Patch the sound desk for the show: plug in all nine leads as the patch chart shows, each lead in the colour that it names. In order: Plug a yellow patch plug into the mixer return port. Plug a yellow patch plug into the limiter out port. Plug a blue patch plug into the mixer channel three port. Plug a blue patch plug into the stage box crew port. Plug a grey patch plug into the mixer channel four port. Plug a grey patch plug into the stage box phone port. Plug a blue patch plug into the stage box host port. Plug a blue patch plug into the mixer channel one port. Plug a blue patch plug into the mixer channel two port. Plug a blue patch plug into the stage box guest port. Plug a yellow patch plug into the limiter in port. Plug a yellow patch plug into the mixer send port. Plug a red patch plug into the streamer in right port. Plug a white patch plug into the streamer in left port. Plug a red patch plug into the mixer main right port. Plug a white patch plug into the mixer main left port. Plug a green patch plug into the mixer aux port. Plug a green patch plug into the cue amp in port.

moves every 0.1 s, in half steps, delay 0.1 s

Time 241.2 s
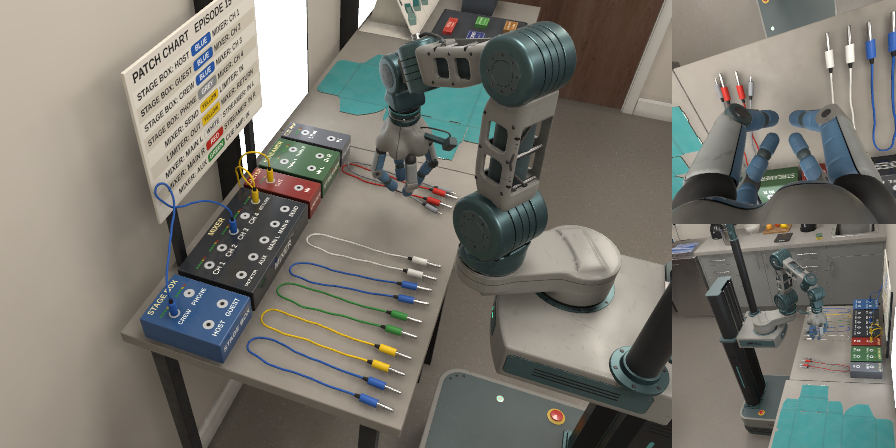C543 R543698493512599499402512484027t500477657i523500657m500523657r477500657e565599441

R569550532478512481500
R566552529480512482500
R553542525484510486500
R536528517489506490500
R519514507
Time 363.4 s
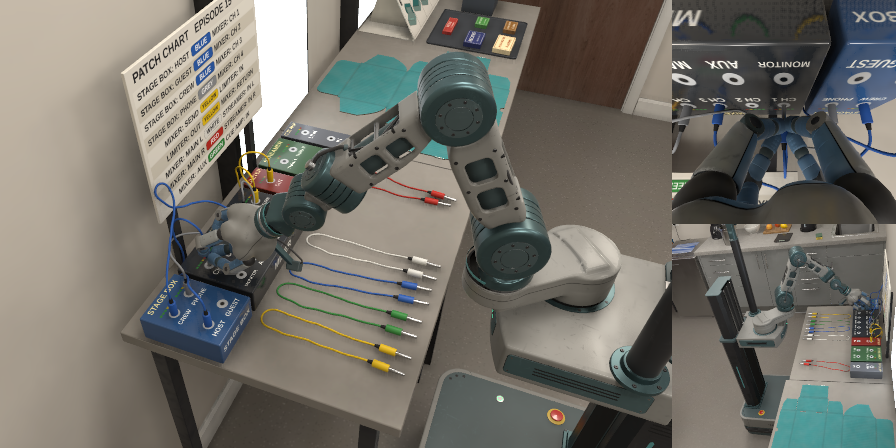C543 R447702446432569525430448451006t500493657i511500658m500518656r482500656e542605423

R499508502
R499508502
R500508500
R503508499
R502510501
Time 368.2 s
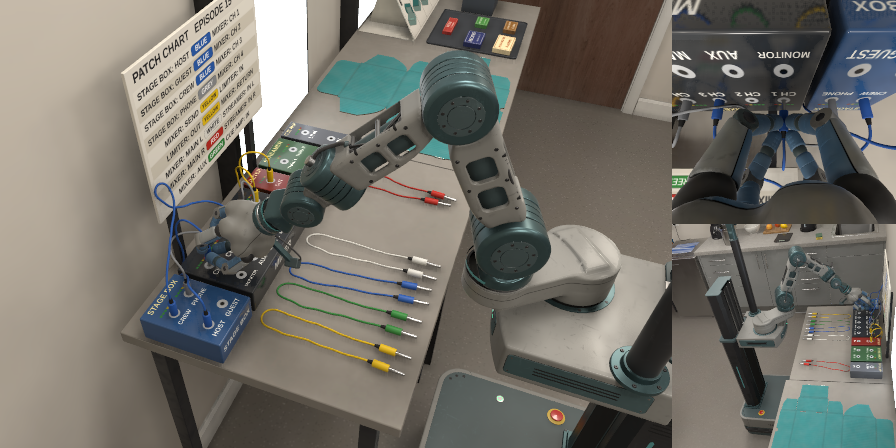C543 R447699446432569525430448451011t500486658i515500658m500515658r483500658e542605423

R500502500t500506500i495500500r500500499
Rt500501499i494500499
Ri494500499
Rt500499499i493500499
Rt500506498i494500497m500493497r505500498
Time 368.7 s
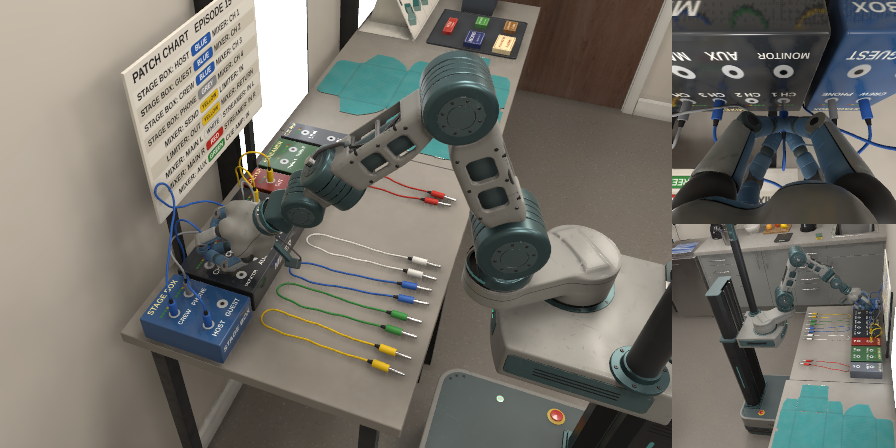C543 R447700446432569525430448451009t500489657i510500658m500516658r483500658e542605423

Rt500509497i491500494m500489495r510500496
Rt500507497i492500494m500491496r509500496
Ri492500495
R500506500t500506497
R500510500
R500516500
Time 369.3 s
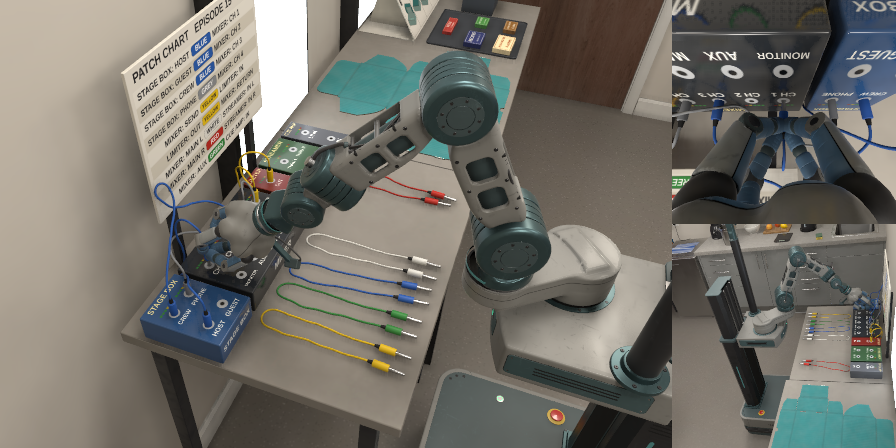C543 R447700446432568525430448451005t500491657i509500657m500515657r484500657e542605423

R500518500
R500514500
R502514501
R500516500
R502518501
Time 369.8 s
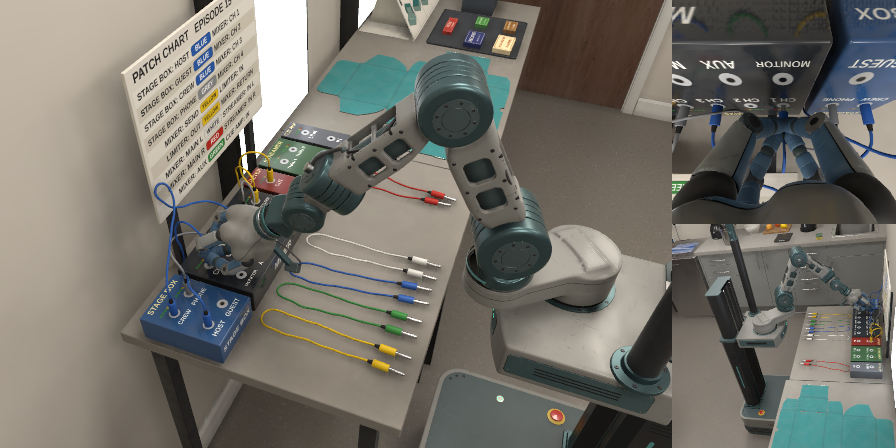C543 R447702446431568525430448451005t500491657i509500657m500515657r484500657e540606423

R502520501
R500520500
R499516502
R500516500
R500518500
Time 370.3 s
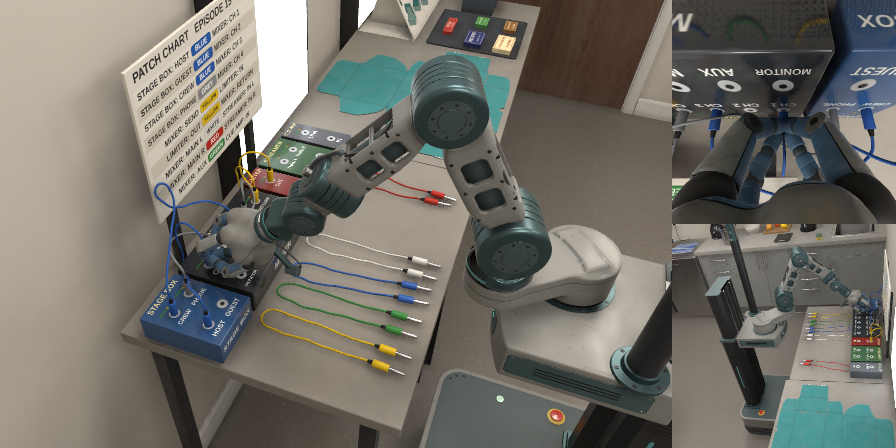C543 R447704446431568525430448451005t500491657i509500657m500515657r484500657e539606423

R500518500
R502518501
R502518501
R500520500
R500522500
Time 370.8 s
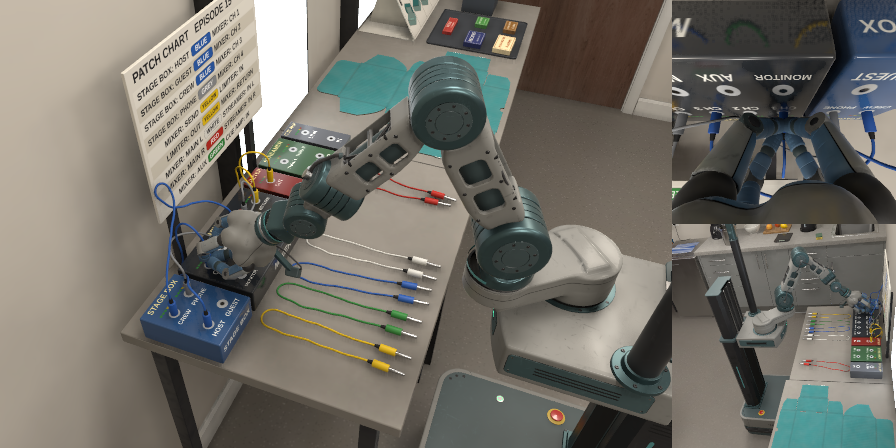C543 R447705446431567525431447451005t500491657i509500657m500515657r484500657e538607423

hold
R502524501
hold
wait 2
R502518501
R502514501
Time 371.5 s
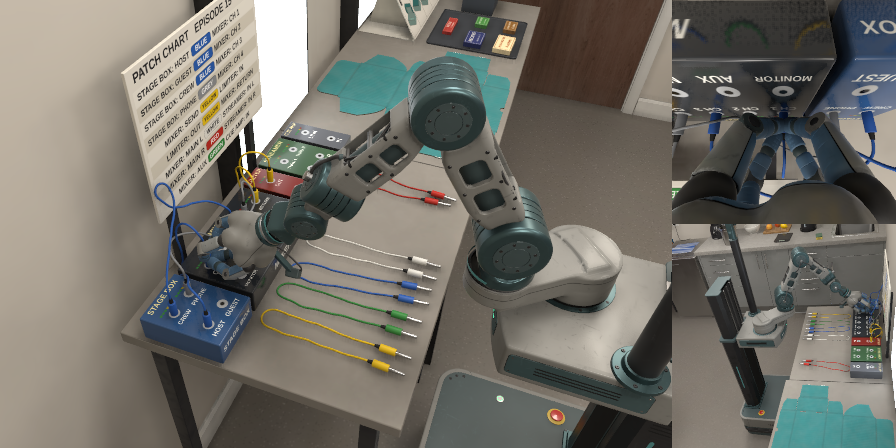C543 R447705446430567525431447451005t500491657i509500657m500515657r484500657e538607423

R500508500
R500504500
hold
hold
R500504500
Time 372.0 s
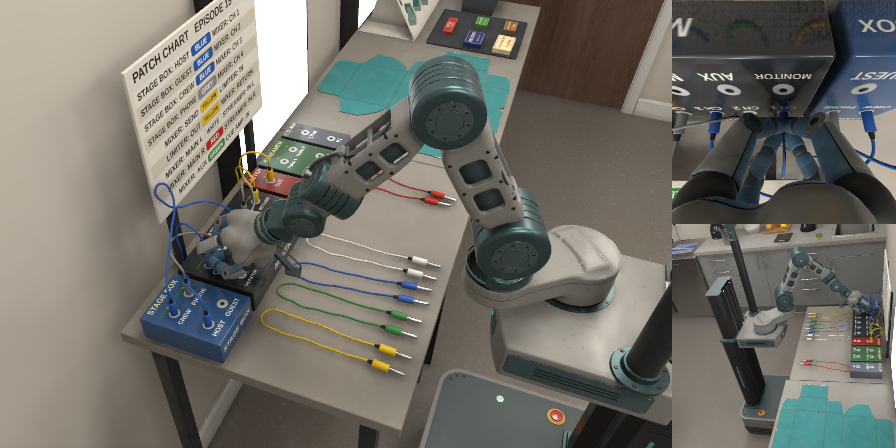C543 R447705446431568525430448451005t500491657i509500657m500515657r484500657e539607423

R500502500
R500498500
R500496500
R500494500
R500492500
hold
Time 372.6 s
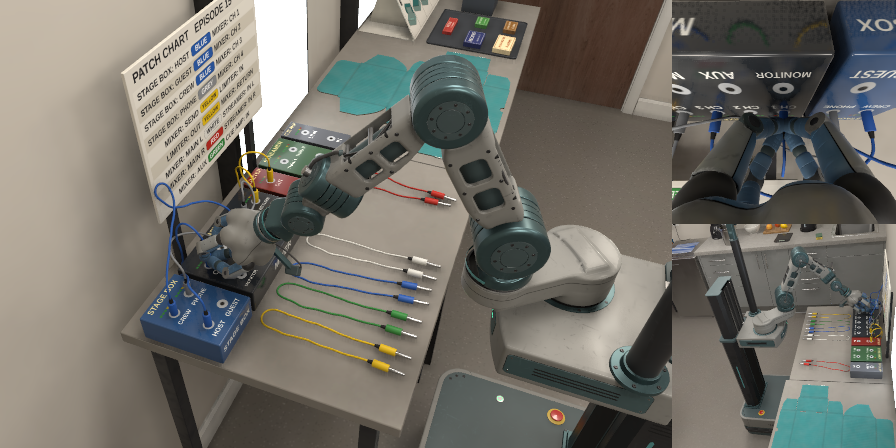C543 R447704446432569525430448451004t500491657i509500657m500514657r485500657e539606423

R499494502t500506497i491500495m500492496
R499494502t500507497i490500495m500491496r508500496
hold
Rt500505497i493500496m500494497r505500497
R500496500t500506497i492500496r506500497
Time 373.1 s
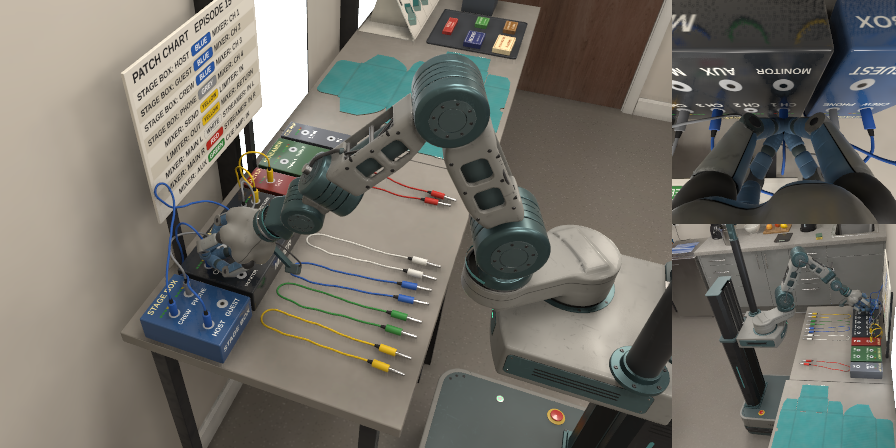C543 R447703446432569525430448451003t500491657i509500657m500513657r486500656e540606423

hold
Rt500505498
Rt500500498i498500497m500499498r501500498
Rt500490500i509500499m500507500r494500500
Rt500484500i516500500m500513501r489500501
Rt500485501i515500501m500513502r488500502
Rm500509501r492500501
Rm500503500
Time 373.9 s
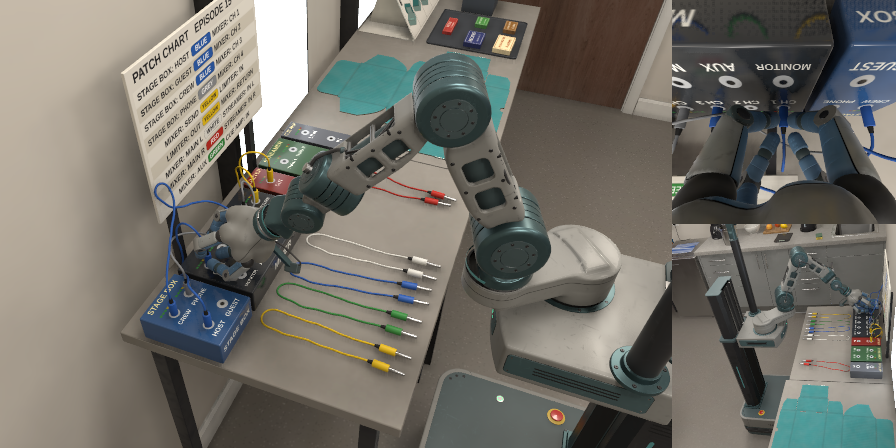C543 R447703446432569525430448451027t500477657i522500657m500523657r477500657e540606423

Rr499500500
hold
R503500499
R508494497
R521482492499500497500
R536470488497500492500
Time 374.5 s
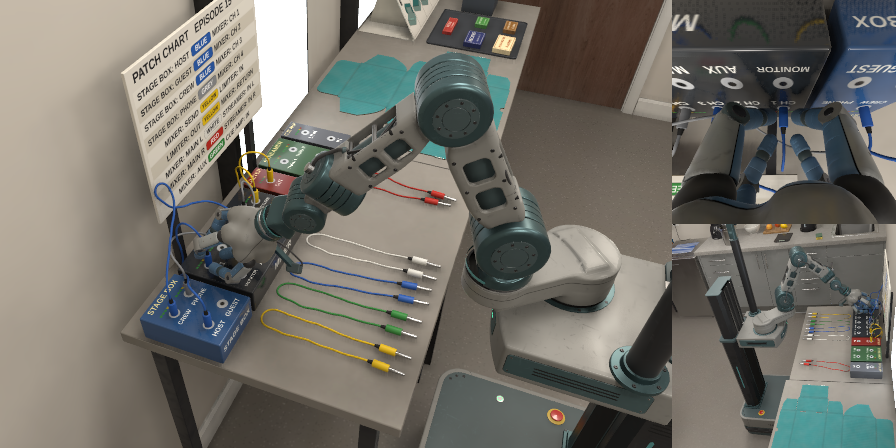C543 R448702445432569525430448451034t500474658i526500658m500526657r473500657e541605423

R552458483496500489500
R563454479497500488500
R564462477496500485500
R561478478494500480500
R555492486490500473500
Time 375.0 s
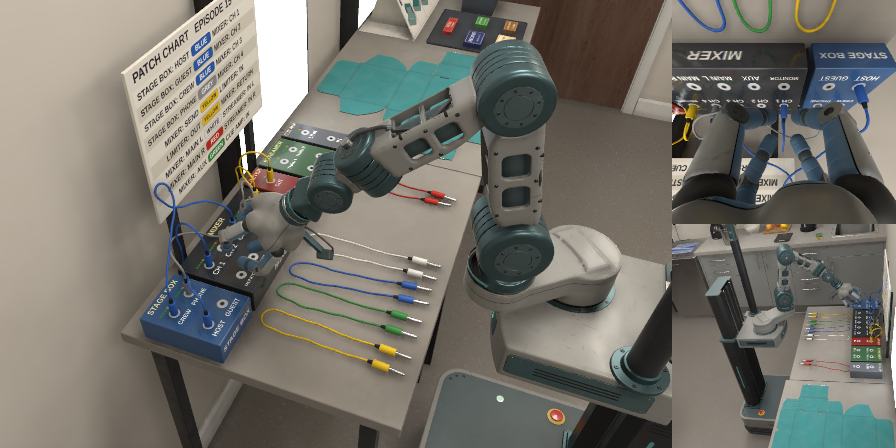C543 R463692440440577522425455452034t500474658i526500658m500526657r473500657e558599421

R553498492488500468500
R553500496489500466500
R552500498489498466500
R552500502488498468500
R553500509488500468500
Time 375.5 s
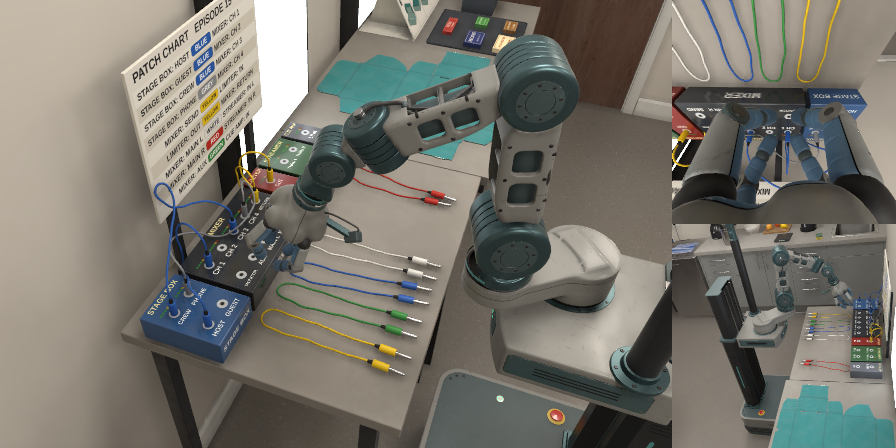C543 R478692438464592514415473455034t500474658i526500658m500526657r473500657e565598422

R555500510488500468500
R554500512487498467500
R556502513487498465500
R556502513489500466500
R557504511488500468500
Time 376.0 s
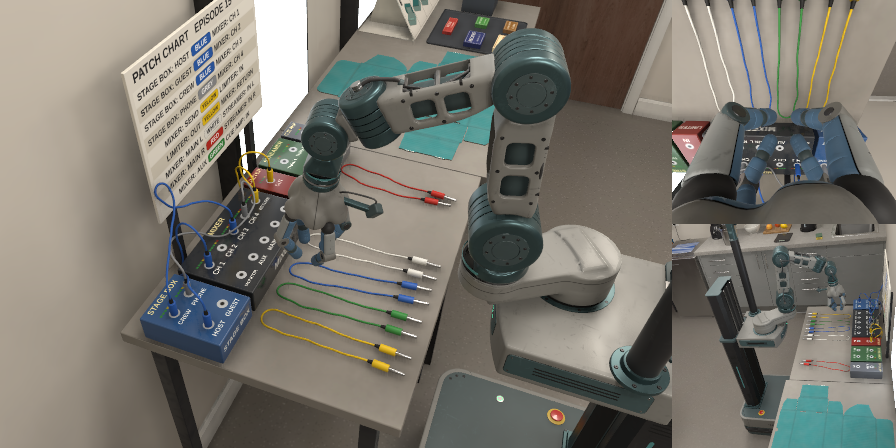C543 R494692440492600504410494456034t500474658i526500658m500526657r473500657e565598426

R557504509487498467500
R557504509487498467500
R557508509489498466500
R557514509489500466500
R557520509489500466500
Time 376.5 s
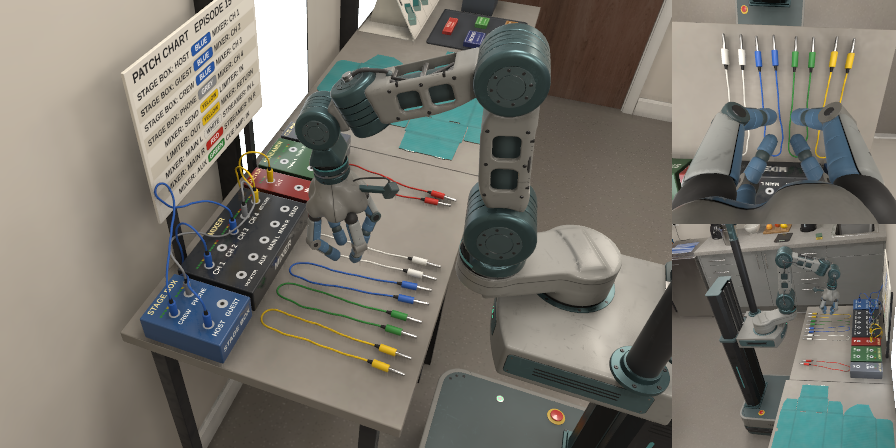C543 R511694442521597493412516455034t500474658i526500658m500526657r473500657e560599431

R559528510490498469500
R560534508490498469500
R560536508489498466500
R559540510489498466500
R561542511490498469500
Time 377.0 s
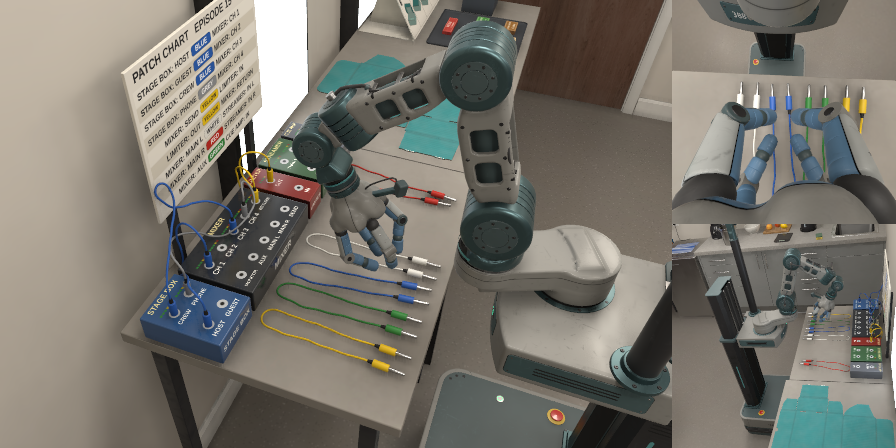C543 R527702445550585485421537451034t500474658i526500658m500526657r473500657e551601438

R560542508491500472500
R548534507493500477500
R531524505494498484500
R516512503497500492500
hold
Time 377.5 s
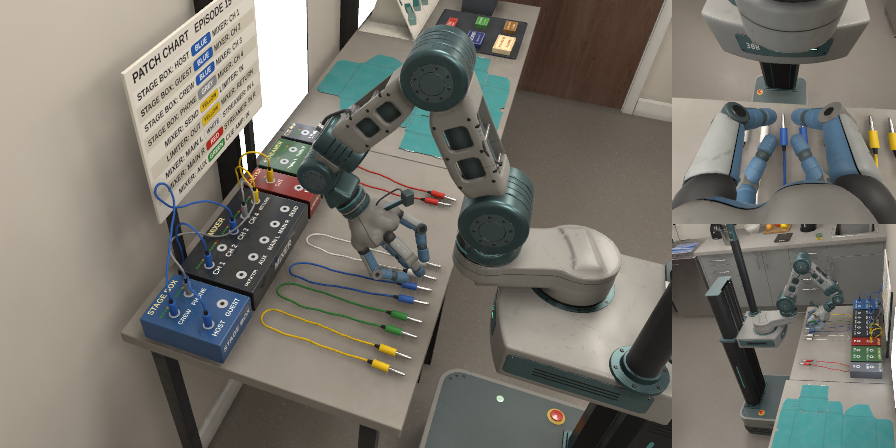C543 R540710446567572480431549447034t500474658i526500658m500526657r473500657e539606445

R500498500500500500500
hold
hold
R499504502
R499508502t500501500r501500500
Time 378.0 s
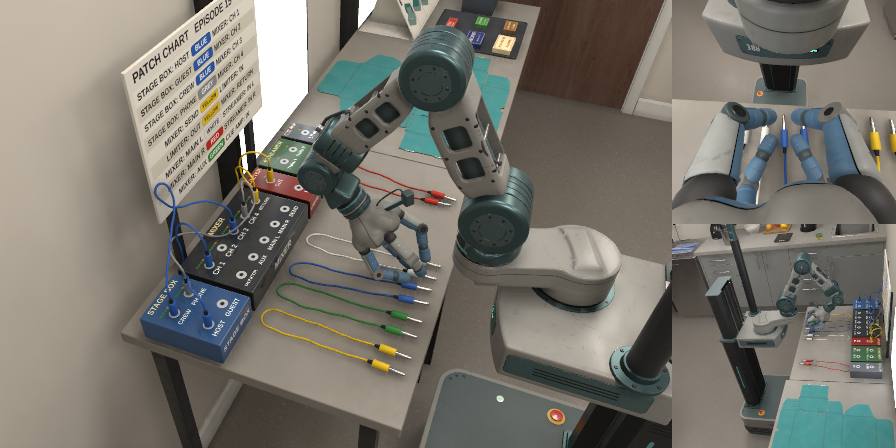C543 R541710446567571479431549447034t500474658i526500658m500526657r473500657e538606446

R498510499500498500500
R498510499
R498510499
R500512500i499500500m500499500r501500500
R500512500501498498500
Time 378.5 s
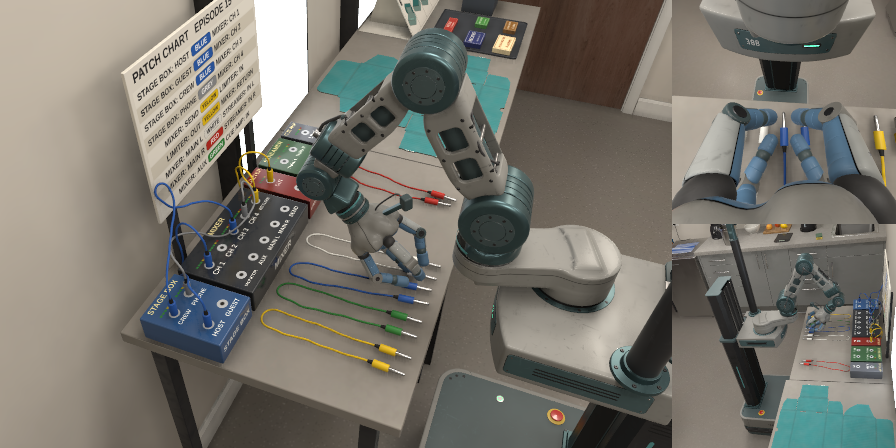C543 R540713446567571480432550446033t500475658i526500658m500526657r474500657e536608446

R497510501
R497510501
R500510500t500501500i499500500
R500510500500498500500m500499500
R498508499
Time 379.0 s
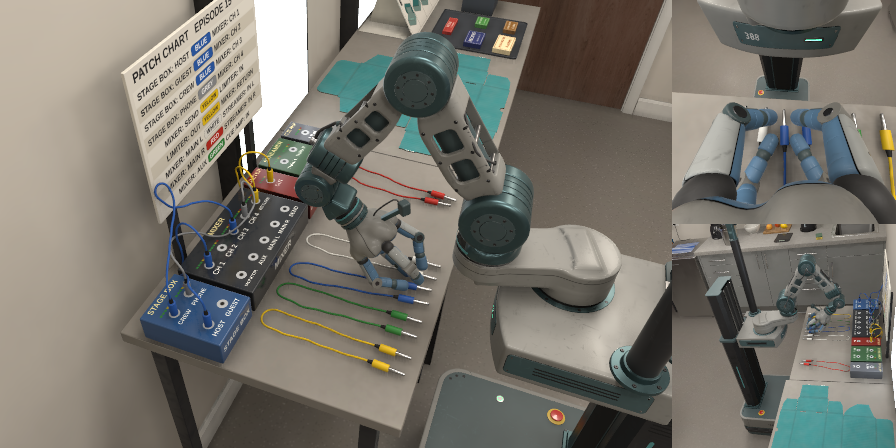C543 R540716446568571481433550446031t500475658i525500658m500525657r475500657e533610447

R500508500
R500508500
R500508500
R500508500
R500506500
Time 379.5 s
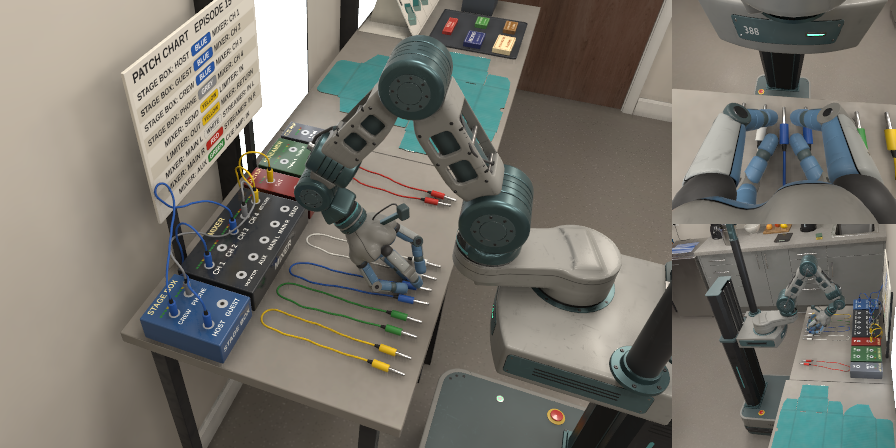C543 R540719446568571482433551445030t500475658i525500658m500524657r475500657e531611447

R500506500
R500506500
R502506501
R500500500
R500498500r499500501
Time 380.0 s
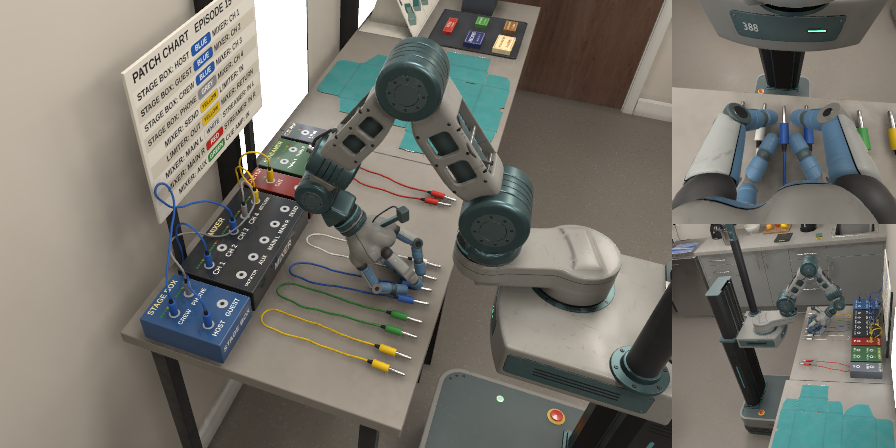C543 R540720446568571481433550445029t500475658i525500658m500523657r477500657e530612447

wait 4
R500502500
Rt500505500i495500500m500495500r505500500
R500504500
R500504500500498500500t500506500i494500500r505500500
Rt500506500i494500500m500501500r499500500
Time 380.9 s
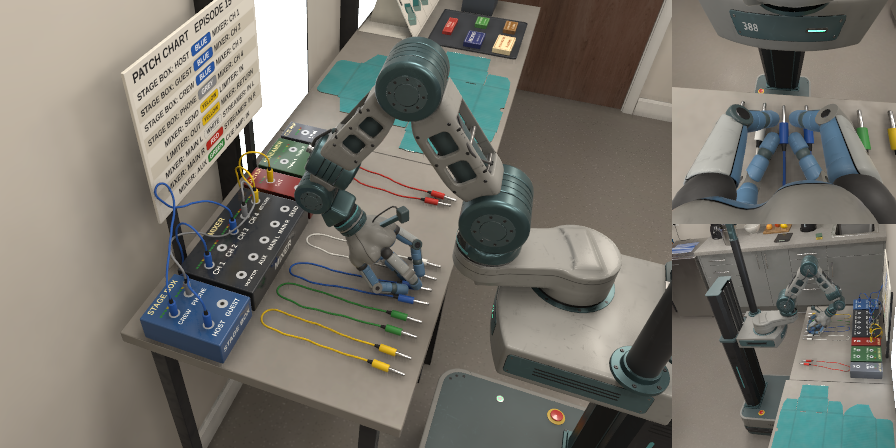C543 R540720446568571482433550445023t500479658i521500658m500521657r479500657e530612447

Rt500506500i494500500r499500500
Rt500506500i494500500m500501500
Rt500506500i494500500
Rt500506499i494500499
Rt500506499i494500499
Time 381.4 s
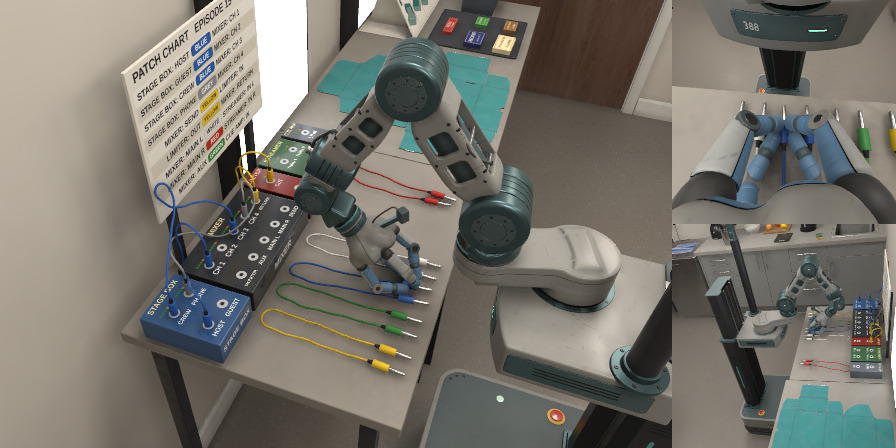C543 R540720446569571482434551445014t500488658i513500658m500521657r480500657e530612447

Ri494500499
Rt500502498i496500498m500498499r502500499
Rt500505496i492500495m500494497r507500497
Rt500508495i488500492m500489495r511500495
Rt500509495i487500492m500489495r512500494
Rt500508496r511500495
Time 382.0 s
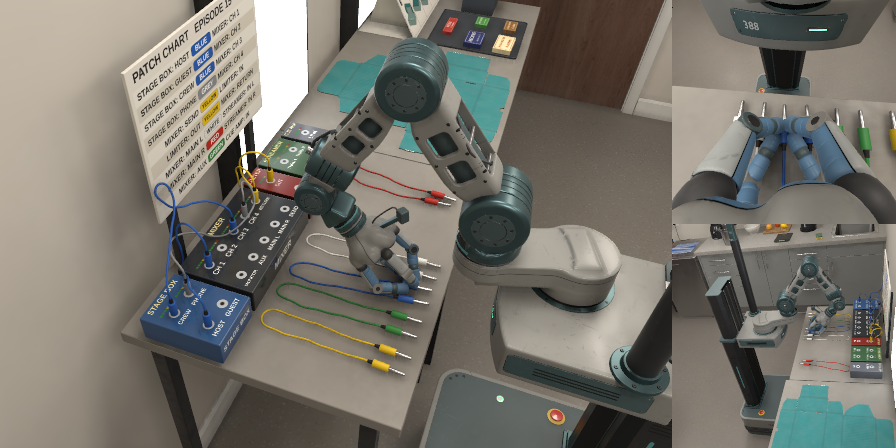C543 R540720446568571482434551445009t500491657i510500657m500519656r481500657e530612447

hold
hold
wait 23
R502494501
R502488501
R499482502
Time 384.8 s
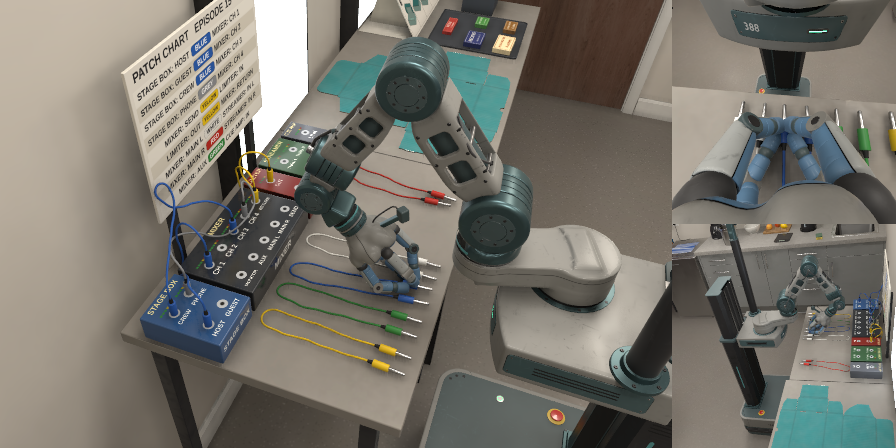C543 R540719447568571482434550445009t500491657i510500657m500519656r481500657e530612447

R497476501
R496472500500500504500
R495472502502502510500
R488468503505502518500
R477464502509502524500
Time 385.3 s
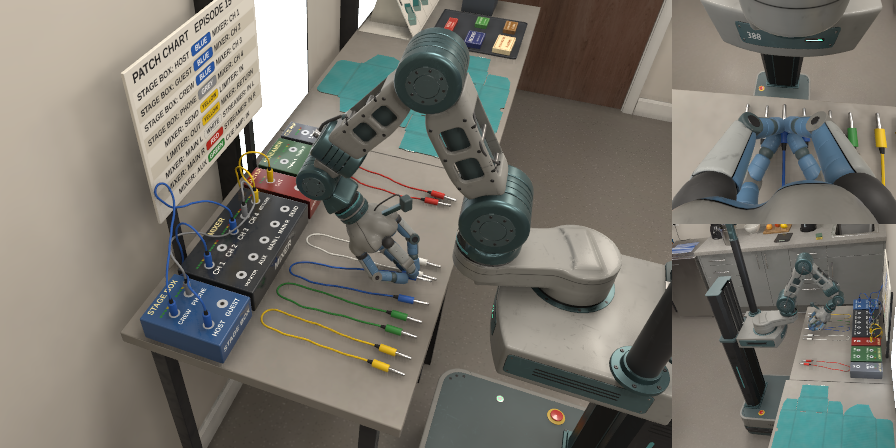C543 R539713447564575482430547446009t500491657i510500657m500519656r481500657e537607446

R466462502510502527500
R459462503508502526500
R451462506508502526500
R445462505507502528500
R440464505507502528500
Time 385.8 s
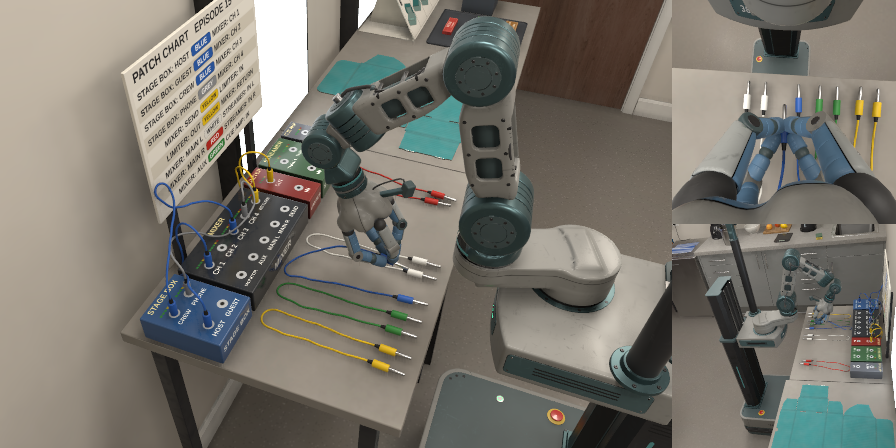C543 R527703448543589488419532451009t500491657i510500657m500519656r482500657e552600440

R437466508509502528500
R435470507509502528500
R436472505507502528500
R439478507507502528500
R441482508509502528500
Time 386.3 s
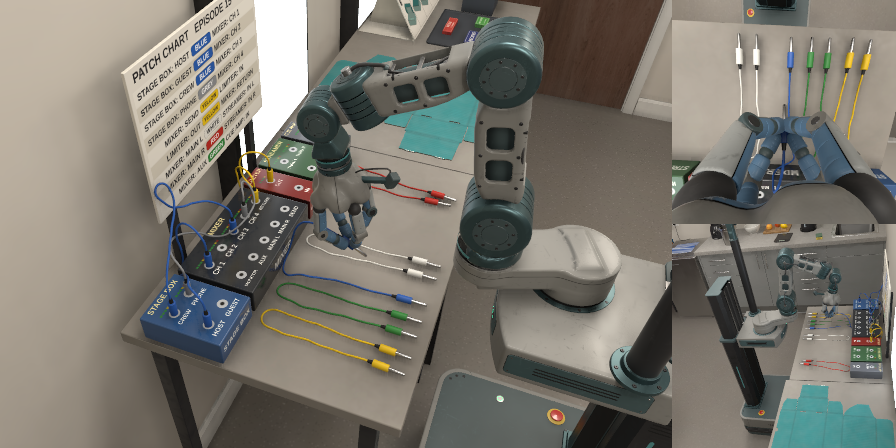C543 R509694450518598495412514454009t500491657i510500657m500519656r482500656e559599436

R446488506509502528500
R446490506509502528500
R446492508510502527500
R444492507511502527500
R445494505511500527500
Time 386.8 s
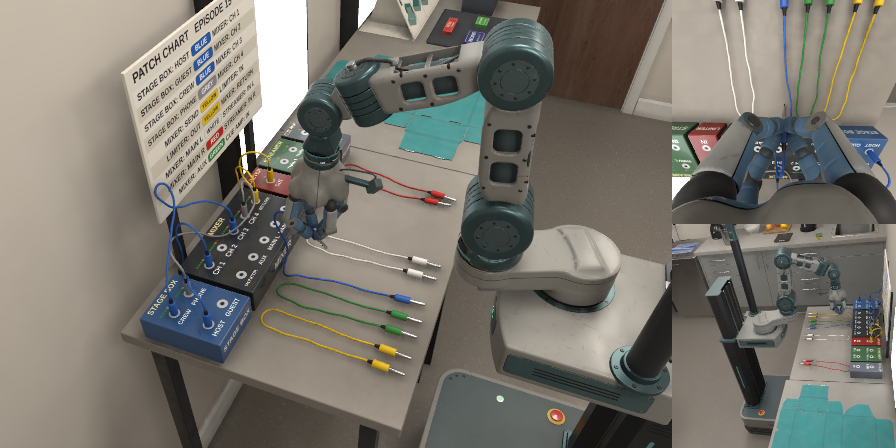C543 R492691452490599504410493456009t500491657i510500657m500519656r482500656e563598434

R445494505511500529500
R444496507511502529500
R444496507509502528500
R446496506509502528500
R448496507511502529500
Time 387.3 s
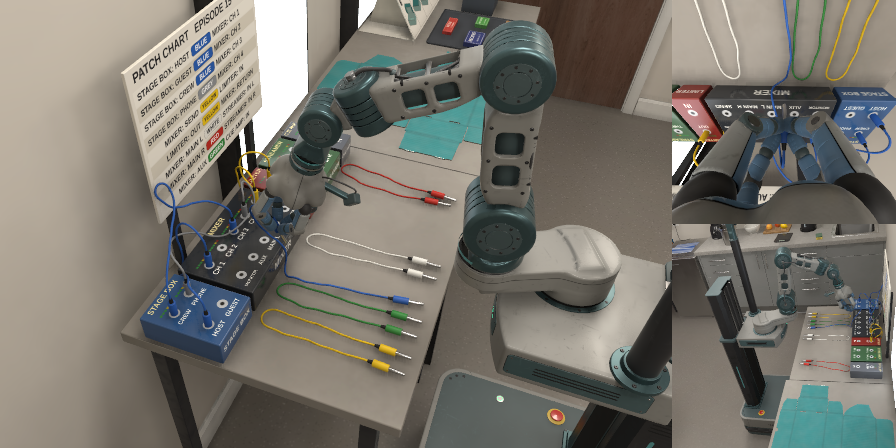C543 R477690454468594512414476456009t500491657i510500657m500519656r482500656e562598433

R449498505511500527500
R451500506510500527500
R455502507509502528500
R458502505509502528500
R463508505510500522500
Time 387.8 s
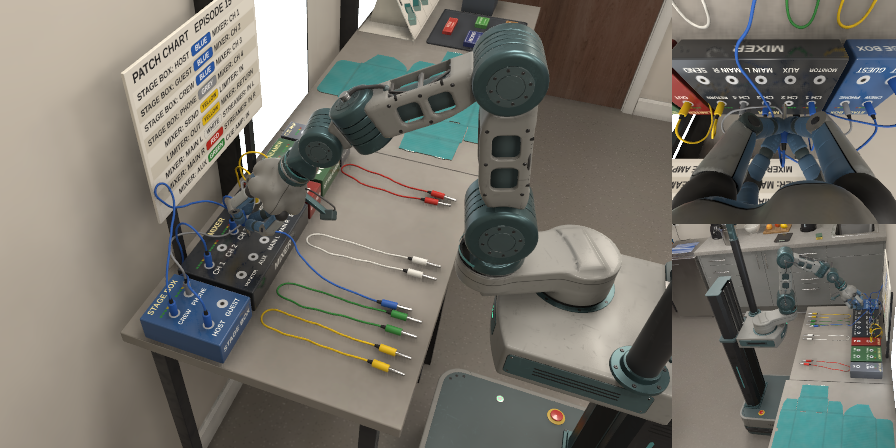C543 R463689456445581520421459454009t500491657i510500657m500519656r482500656e559599431

R463514507508500517500
R467526509505500513500
R471532506506500511500
R480530506505500509500
R488522503502500505500
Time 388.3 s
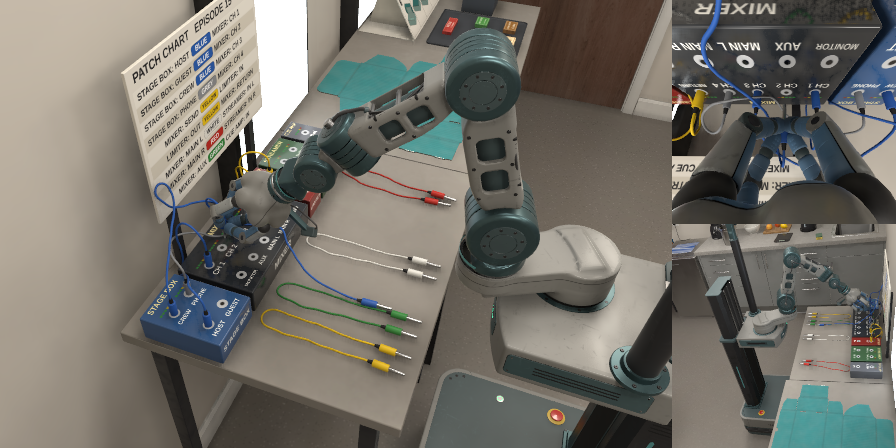C543 R453695458434571525428451451009t500491657i510500657m500519656r482500656e549601432

R495512502501500503500
hold
hold
hold
hold
hold
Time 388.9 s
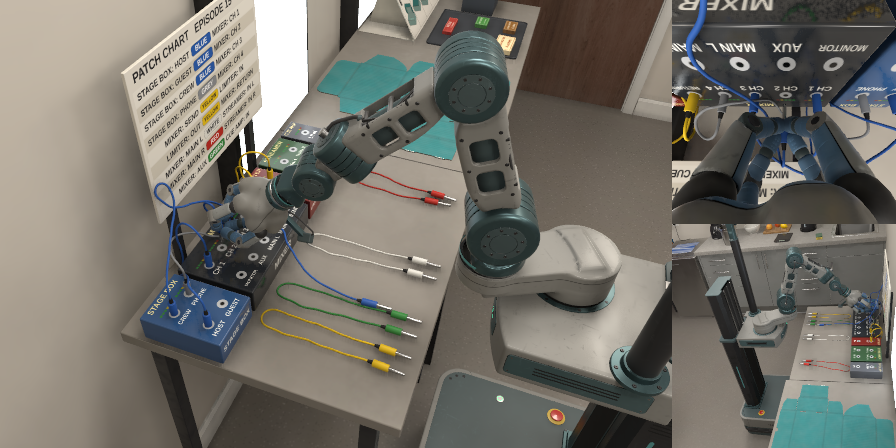C543 R452697458434570526429450451009t500491657i510500657m500519656r482500656e547602432

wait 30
R500504500
R500506500
R498510499
R499512497502500501500
R499512497
R501508498
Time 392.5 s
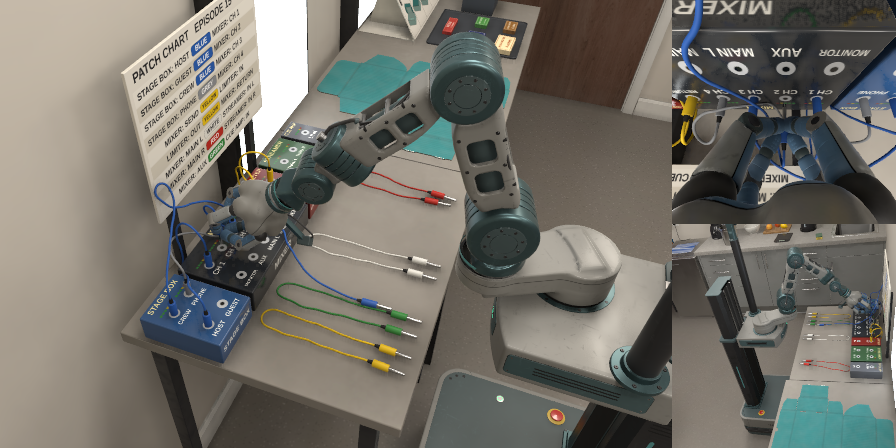C543 R452699458433570526429450451009t500491657i510500657m500519656r482500656e546602432

hold
hold
hold
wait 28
R498504499
R497506501
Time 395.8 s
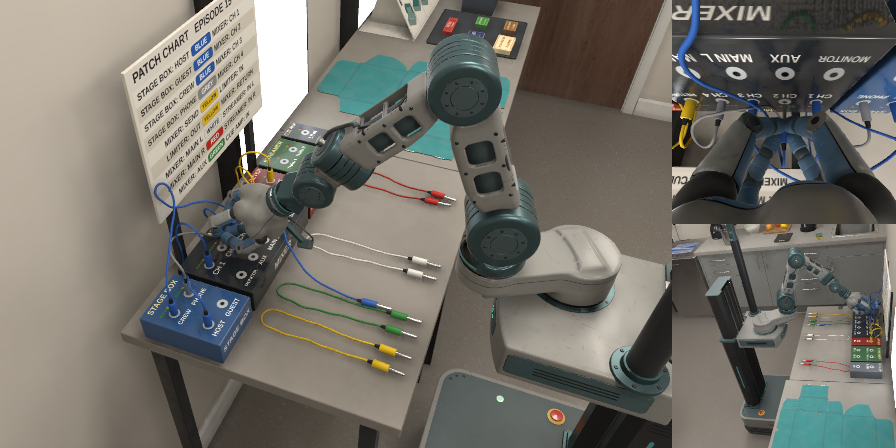C543 R452700457433570526429450450009t500491657i510500657m500519656r482500656e545603432

R499506502
R502506501
R500508500
R500510500
R500510500
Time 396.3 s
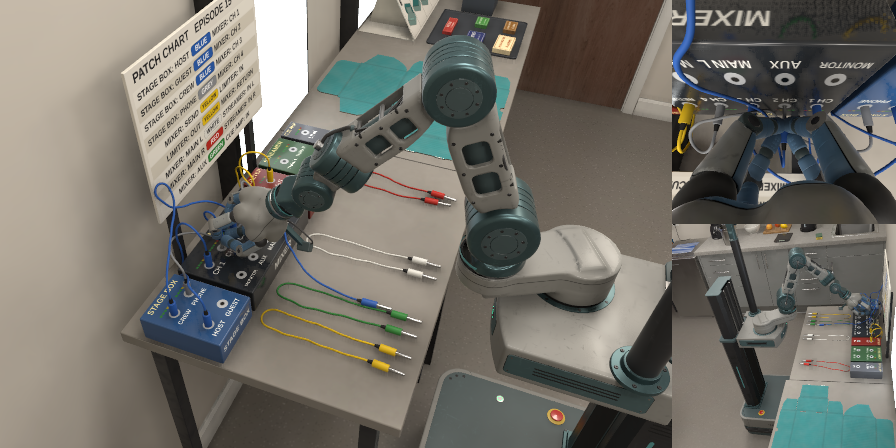C543 R452702457433570526429450450009t500491657i510500657m500519656r482500656e543604432

R500510500
R500510500
R500510500
hold
R500500500500500500500
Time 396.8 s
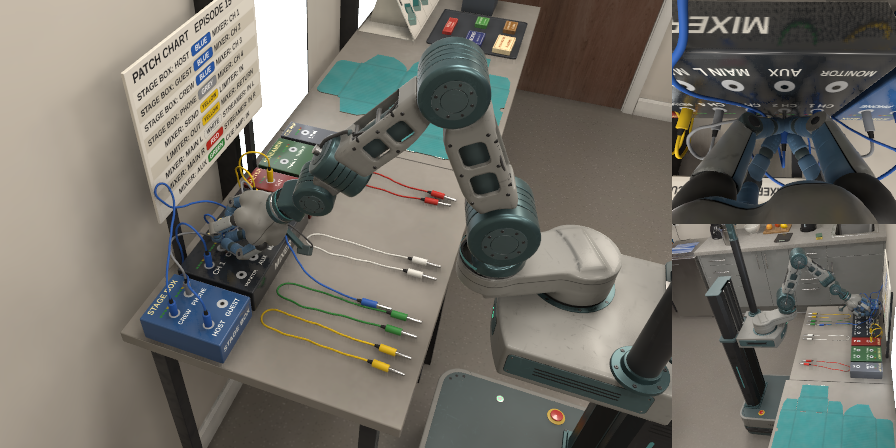C543 R452704457433569526429450450009t500491657i510500657m500519656r482500656e542604432

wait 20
Rt500505497i491500495m500492497r508500496
Rt500497499i500500498m500497499r503500499
Rt500489501i509500500m500502501r498500501
Rt500488501i511500500m500503501r497500501
Rr497500501
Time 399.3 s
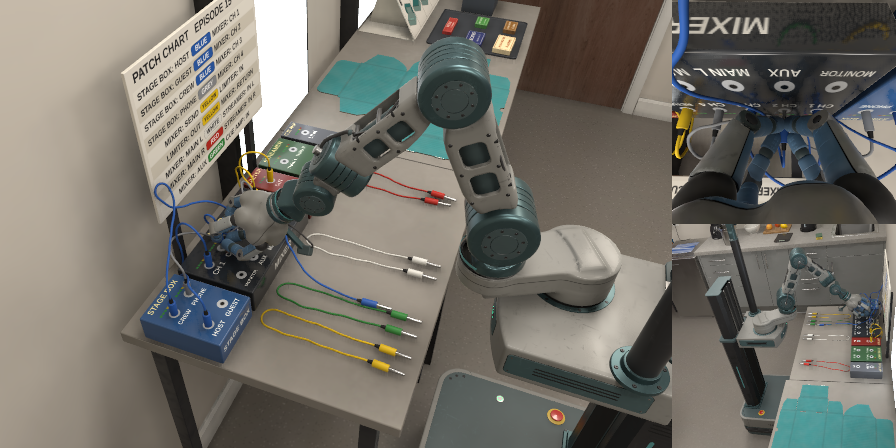C543 R452704457433569526429450450014t500487657i513500657m500520657r481500657e542604432

hold
hold
Rm500501501r499500500
R500492500r499500500
R499482502
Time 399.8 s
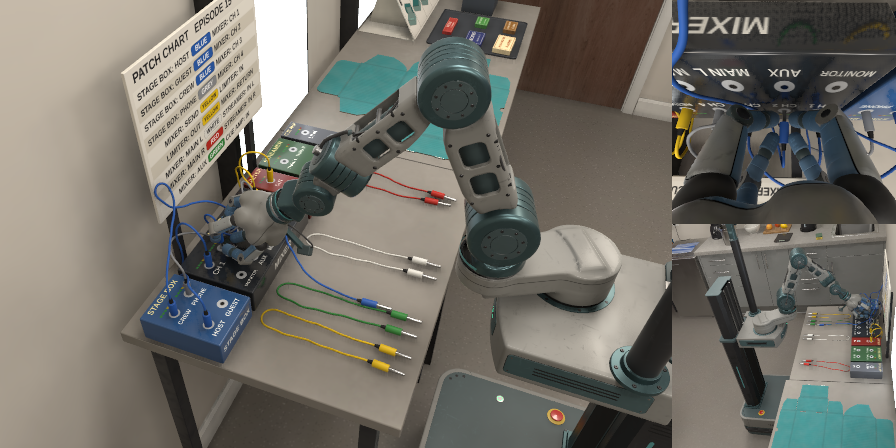C543 R452704457433569526429450450025t500478658i522500657m500522657r478500658e542604432

R496480503
R494484504r501500500
R495492502
Rm500499500
hold
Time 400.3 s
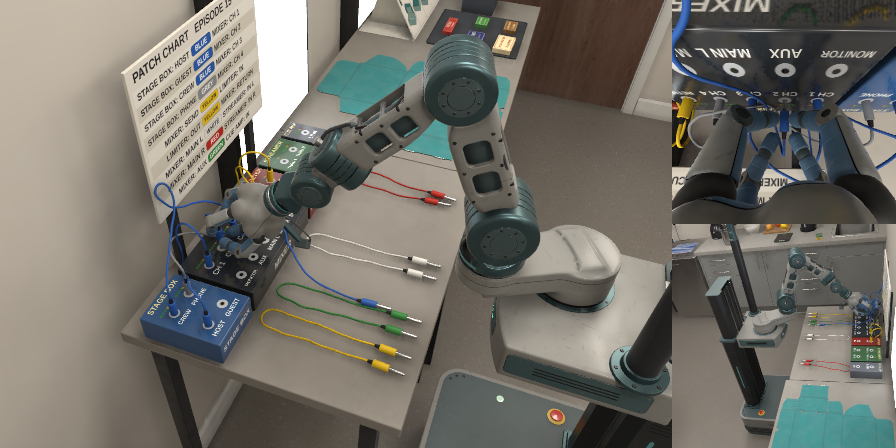C543 R451700458433569526429450450026t500478658i522500657m500523658r478500658e544603432

Rt500506500i496500501m500493500r506500500
hold
Rt500506500i495500500m500493499r506500500
Rt500506499i494500499m500493499r506500499
Rt500506499i494500499m500498499r501500499
Rt500505500i495500500
